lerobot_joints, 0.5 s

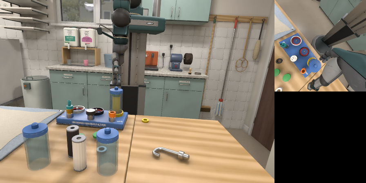R joints 8 51 123 5 171, 447 -66 201, 60 1 -80, -80 -1 -60, 82, tips 15 -2 125, 21 96 125, 4 96 126. Torso joints 980. Base. Camera 1137 -35 325, -96 9 -26, 8 100 5
{"j1.pos": 8.3, "j2.pos": 51.5, "j3.pos": 123.5, "j4.pos": 5.0, "j5.pos": 170.9, "grip.pos": 86, "thumb_x.pos": 15.0, "thumb_y.pos": -1.7, "thumb_z.pos": 124.7, "index_x.pos": 20.7, "index_y.pos": 95.5, "index_z.pos": 125.1, "middle_x.pos": 3.7, "middle_y.pos": 95.7, "middle_z.pos": 125.6, "t1.pos": 980.0, "forward.pos": 0.0, "left.pos": 0.0, "turn_left.pos": 0.0}

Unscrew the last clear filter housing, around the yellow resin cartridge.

{"j1.pos": 8.4, "j2.pos": 62.7, "j3.pos": 117.3, "j4.pos": 0.1, "j5.pos": 170.8, "grip.pos": 86, "thumb_x.pos": 15.4, "thumb_y.pos": -2.4, "thumb_z.pos": 124.3, "index_x.pos": 20.7, "index_y.pos": 95.6, "index_z.pos": 125.1, "middle_x.pos": 3.7, "middle_y.pos": 95.9, "middle_z.pos": 125.6, "t1.pos": 980.1, "forward.pos": 0.0, "left.pos": 0.0, "turn_left.pos": 0.0}
